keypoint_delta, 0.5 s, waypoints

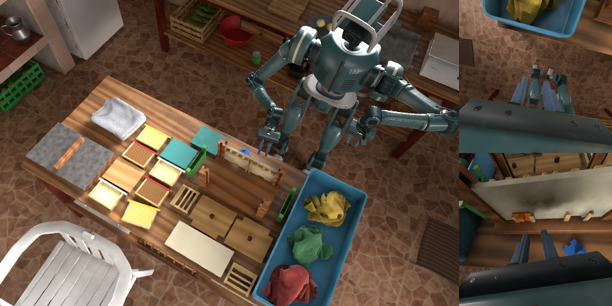R 253 1441 797, -21 71 -67, -96 -1 30, 25. L 641 1276 777, -1 100 0, -87 -1 49, 30. Base. Camera 1548, 5 88 48, 100 -6 0

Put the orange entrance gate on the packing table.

R538507442466501505473501522 L500500500 B500500500
